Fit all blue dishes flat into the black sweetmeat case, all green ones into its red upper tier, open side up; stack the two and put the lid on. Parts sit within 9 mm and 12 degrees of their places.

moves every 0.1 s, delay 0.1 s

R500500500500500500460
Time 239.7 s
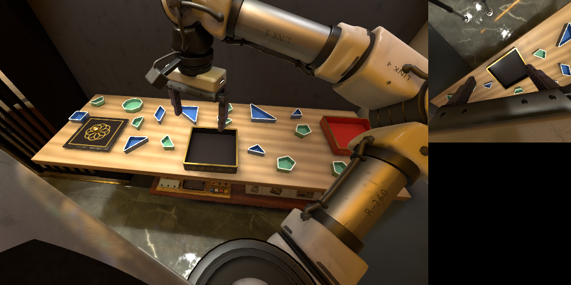C548 R490571331500600500412500547110e570537297 E528548

R496503502500501500460
R489507506500502500460
R478513511500503500500
R468519517500504500460
R462523520500504500460e471509533
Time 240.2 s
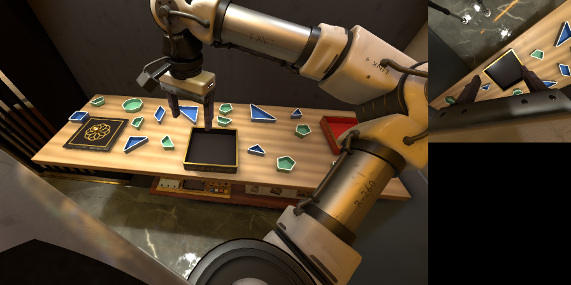C548 R481576335500600499414501551071e563537303 E528548

R459526521501505500460e468517537
R458528522501506500460
R458529521500506501462
R458529521500505501500
R458528521501505500500
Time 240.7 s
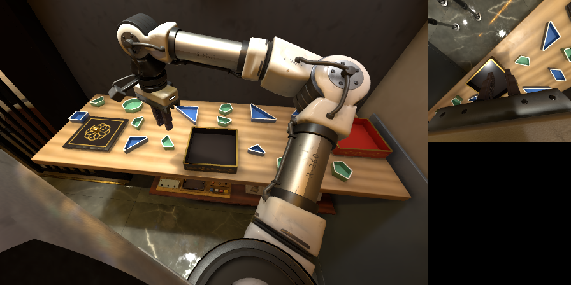C548 R459591347500600499420501559015e544543320 E528548

R458528521501505500500
R459528521501505501500
R460530522501506501500
R460531522501506501500
R460532521500505500500
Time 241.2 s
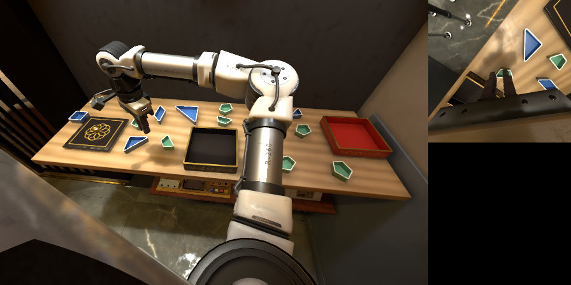C548 R437607358500600500426500567015e522550330 E528548

R462533520500504500500
R467532518501504501500
R475530514501504501500
R485524508
R492517504
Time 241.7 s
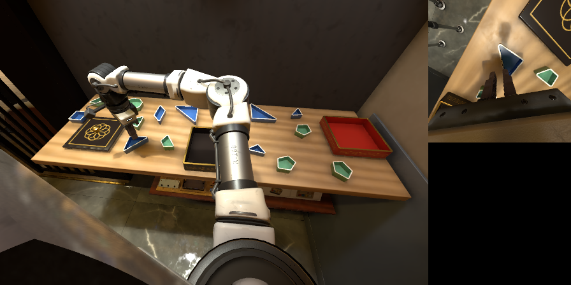C548 R421623366501600499431501572015e506560334 E528548

R497510502
hold
R500501500
hold
hold
R500502500500501500500
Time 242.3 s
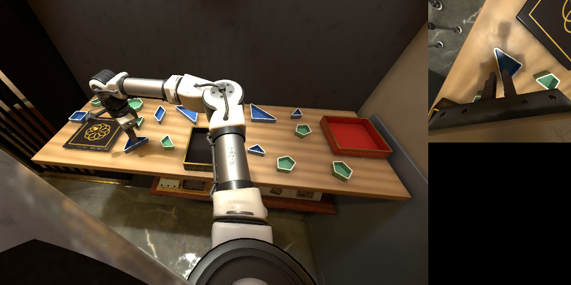C548 R420626367500600500431500572015e505561334 E528548

R500507499
R500513499
R500517500
R500517500
R500515499
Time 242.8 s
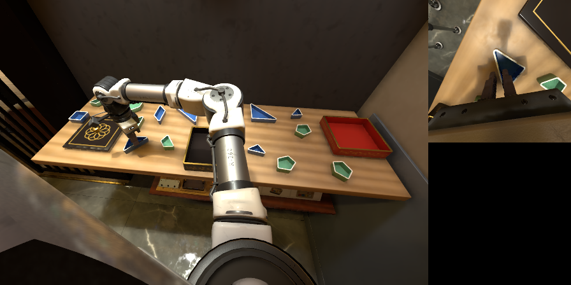C548 R420632366500600500431500573015e505565335 E528548

R500512500
R500507500
R500503500
hold
R500500500500500500485
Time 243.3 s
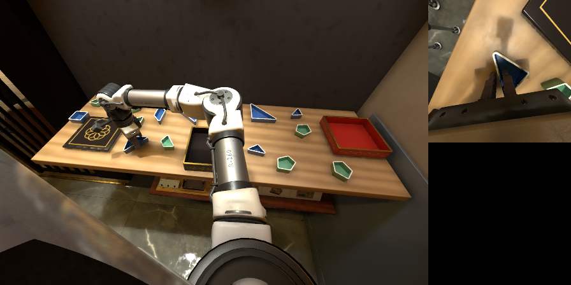C548 R420636366500600500431500573015e505567335 E528548

hold
hold
hold
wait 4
R500497500
R500492500
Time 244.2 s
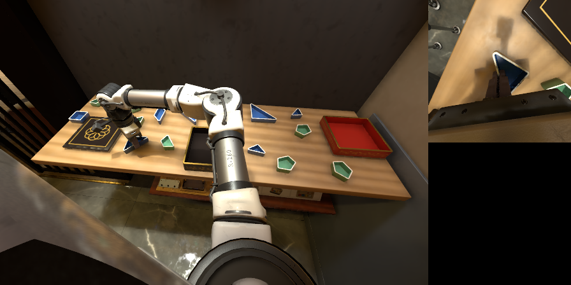C548 R420636366500600500431500573002e505566335 E528548

R502479500500502500500
R505468500500505500500
R510467498500511500500
R516473496500516500500
R518484496500518500500
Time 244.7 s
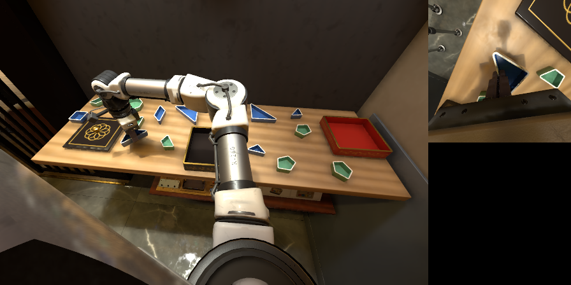C548 R424623366500600500440500580002e509558334 E528548

R518493496500519500500
R518498497500519500500
R519499497500519500500
R519500496500519500500
R518500496500519500500
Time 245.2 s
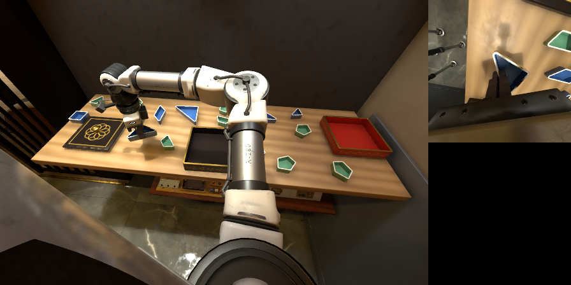C548 R434620364500600500472500596002e520555332 E528548

R518500496499519500500
R518500496499519500500
R518500496500519500500
R518501496500519500500
R518500496500519500500
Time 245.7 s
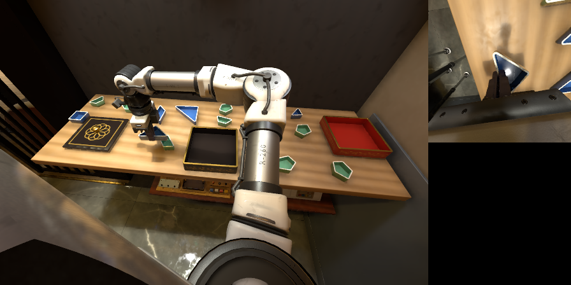C548 R444620362500600500509500600002e529552329 E528548

R518499497500519500500
R517499497500519500500
R517500496500519500500
R518500496500518499500
R518499497500518499500e516500494
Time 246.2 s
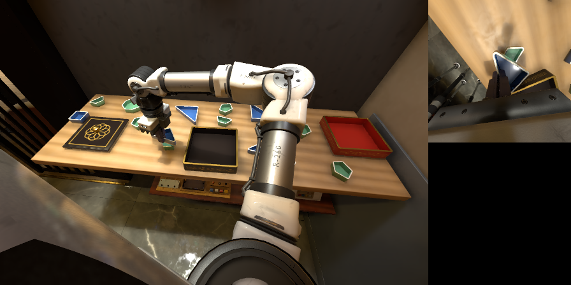C548 R453620360500600500543500590002e537548325 E528548

R518499497500519500500e519508495
R519500497500519500500
R518500497500519500500
R518500496500519500500
R518501497500519500500
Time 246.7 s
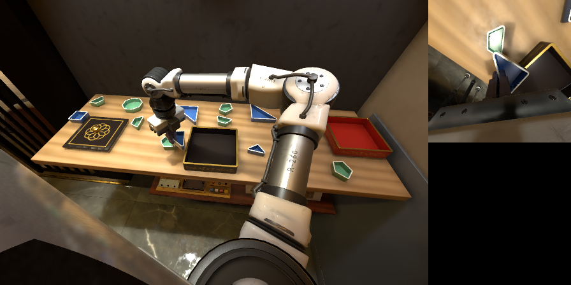C548 R463620358500600501572500569002e546548321 E528548

R519500497499519500500
R519500496499519500500e518508493
R519500495500519500500e520512493
R519500496500519500500e517505491
R518499496500518500500
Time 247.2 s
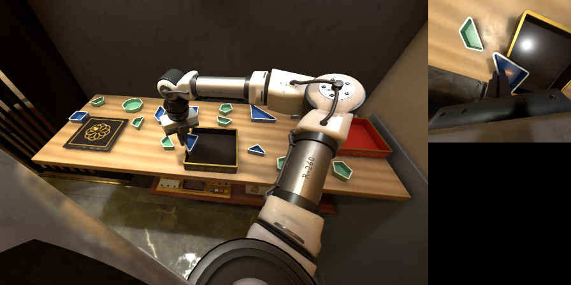C548 R474620356500600500592500539002e556550317 E528548

R518499496500518500500
R518499496500519499500
R519500497500519499500
R518500496500519500500e515504489
R518500496500519500500e517513491
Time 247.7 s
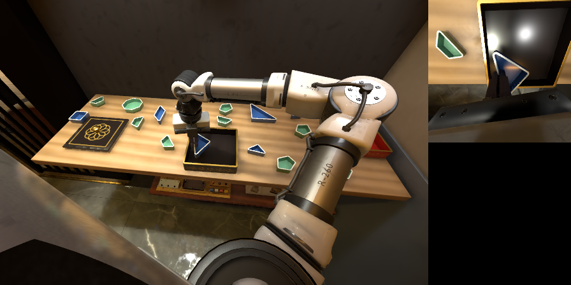C548 R484620354500600500600500504002e563549310 E528548

R518500496500519500500
R518500497500519500500
R518500497500519500500
R518500496500519500500
R518500496500519500500
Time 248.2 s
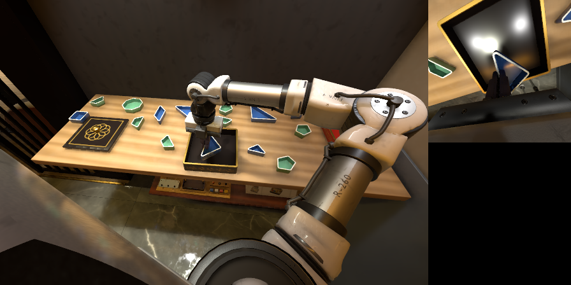C548 R493620352500600501595500468002e570549303 E528548

R518499496500519500500
R518499496500519500500
R517500496499518500500e511502488
R517501496499518500500e514515490
R515503497500516500500e512514491
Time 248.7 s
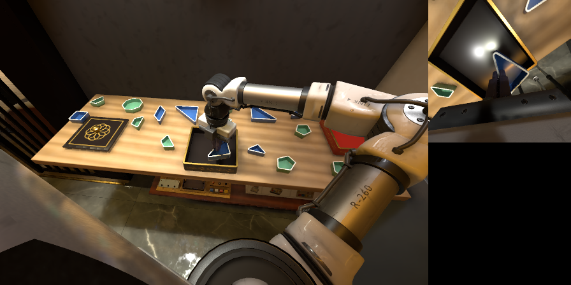C548 R503620350500600500578500437002e577550296 E528548

R512505498500513499500
R508506499500509499500
R505507499500505500500
hold
R501501500500501500500
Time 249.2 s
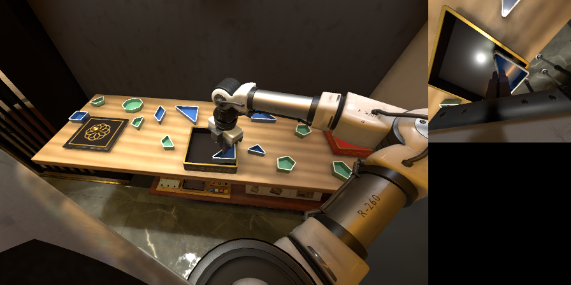C548 R508623349500600500565500424002e579552294 E528548

hold
hold
R500501500
R500502501
R500503502500501500500
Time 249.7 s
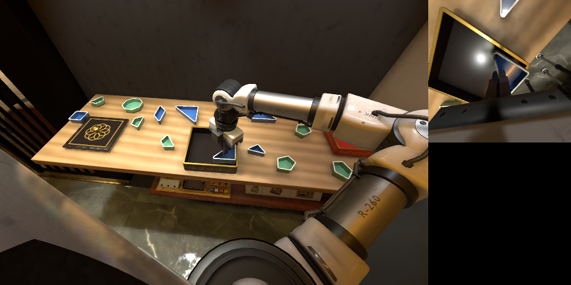C548 R508624349500600500565500424002e579552294 E528548

R500504501
R500505500
R500506500
R500506500
R500505500
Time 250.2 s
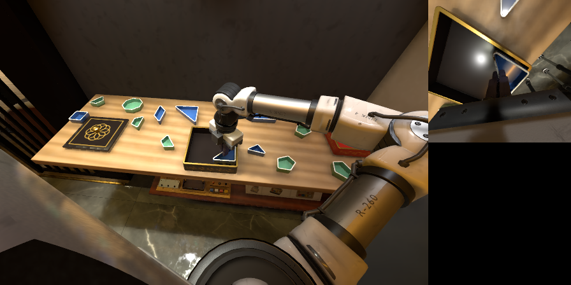C548 R508626349500600500564500423002e579553295 E528548

R500505500
R500505500
R501505499
R501505499
R501505499
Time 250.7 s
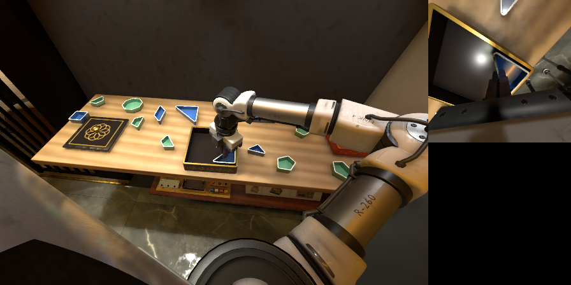C548 R508629349500600500564500423002e579554295 E528548

R501505499
R501505499
R501505499
R501505499
R501506499
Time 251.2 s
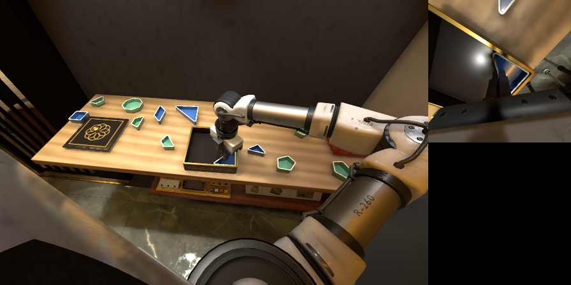C548 R509632348500600500564500423002e580556295 E528548

R500506500
hold
R500500500
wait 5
R500500500500500500514
R501500500500500500508
hold
hold
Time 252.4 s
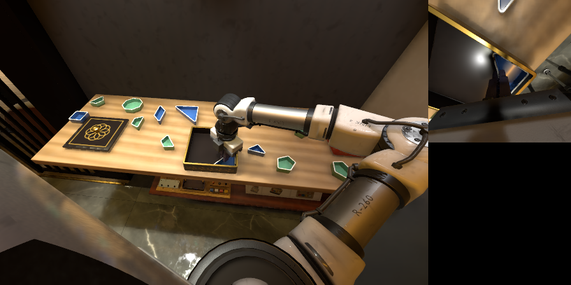C548 R509633348500600500564500423002e580556295 E528548

hold
hold
hold
hold
R499496500
R499491500
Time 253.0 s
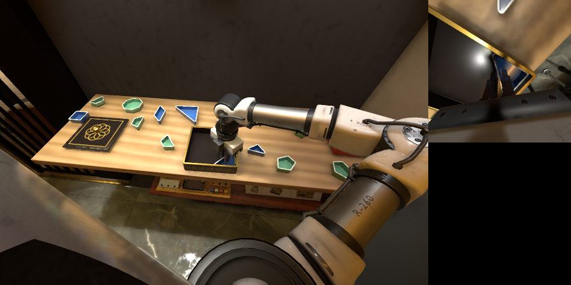C548 R509633348500600500564500423010e580556295 E528548

R499485500
R501481503500501500504
R512483518500507500500
R523488534500513500500
R528494543500517500500
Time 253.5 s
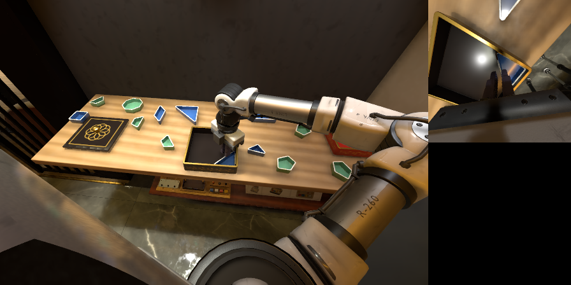C548 R512625354500600500558500419010e579553295 E528548

R530498546500518500500
R530500547500518500500
R531501547500518500500
R530501546500518500500
R529501546501518499500
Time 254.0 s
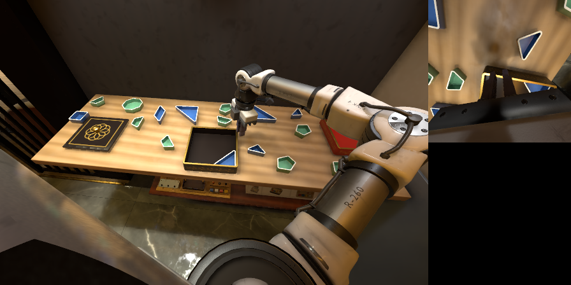C548 R529624378499600499528500404014e574556302 E528548

R530501546501518499500
R529502545501517500500
R526505540501515500500
R521507532500512499500
R513509521500508499500
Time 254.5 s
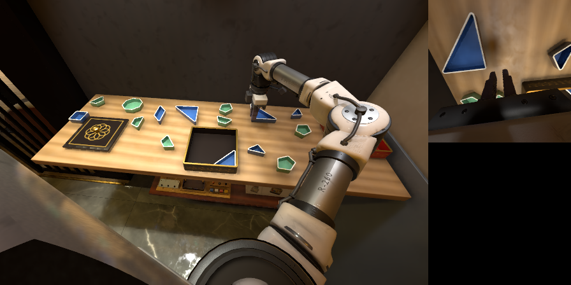C548 R544625401499600500498500400014e563562315 E528548

R507510512501504499500
R503507505501502499500
hold
hold
hold
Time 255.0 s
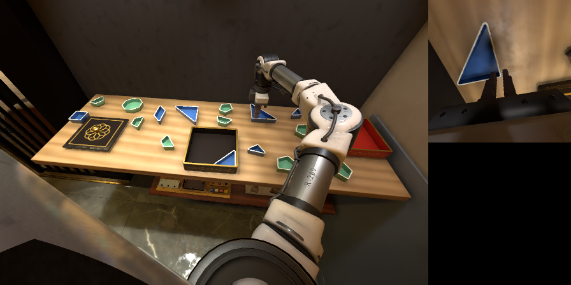C548 R546629406500600500492500400014e561564317 E528548

R501504500
R501508500
R501511500
R500512499
R500512499
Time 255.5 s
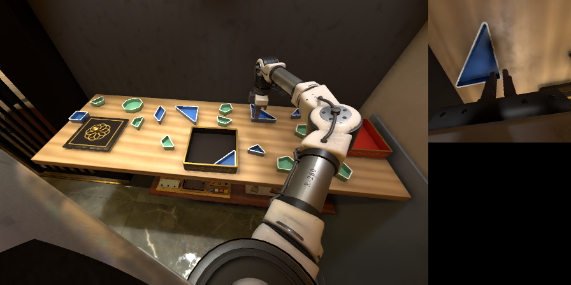C548 R547632406500600500492500400014e561566317 E528548

R500510499
R500507500
R500504500
hold
hold
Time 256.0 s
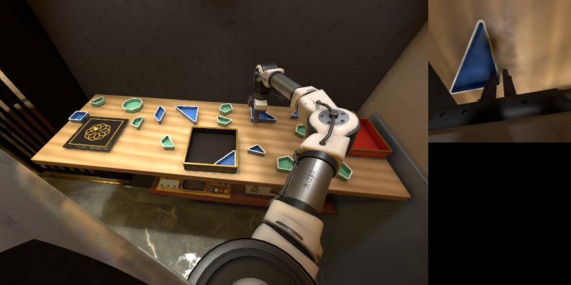C548 R547636405500600500492500400014e561567317 E528548

R500500500500500500486
hold
hold
hold
hold
hold
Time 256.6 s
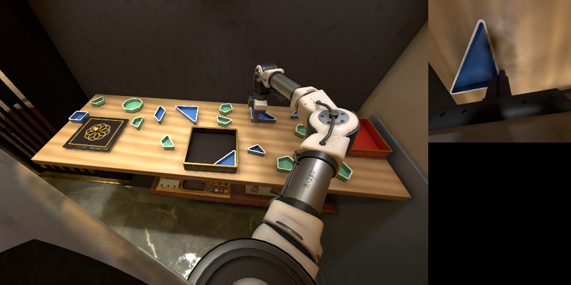C548 R547636405500600500492500400002e561567317 E528548

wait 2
R500497500
R500492500
R499480501
R496469499501498500500
R487465489501493500500
R477469478500488500500
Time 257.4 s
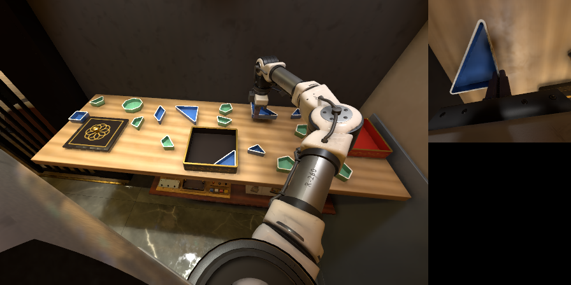C548 R545626405500600501494501400002e562561315 E528548

R469482471500485500500
R463494467499483500500
R462500465499482500500e512495487
R462500465499481500500
R462499465500481501500
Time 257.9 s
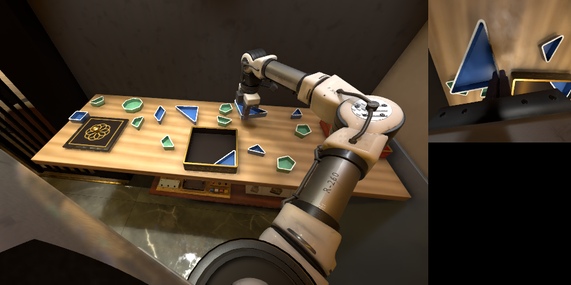C548 R527620388500600500524500403002e569555307 E528548

R461499466500481501500
R462500466500482500500
R462501467499483500500
R467502470499485500500
R474504476500487500500
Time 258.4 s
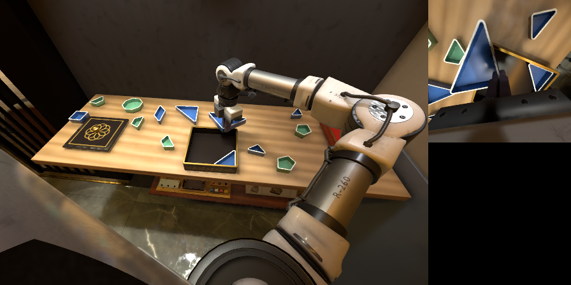C548 R507620370500600500555500416002e569552306 E528548

R483506484500491501500
R490508491500496501500
R496506496
hold
hold
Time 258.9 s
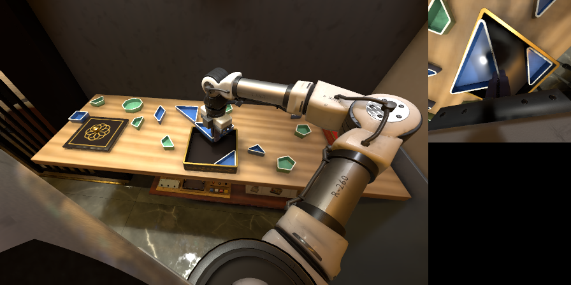C548 R500623364500600500564500423002e569553306 E528548

R500500500500499500500
R500501500
R500502500
R501503500
R501505500
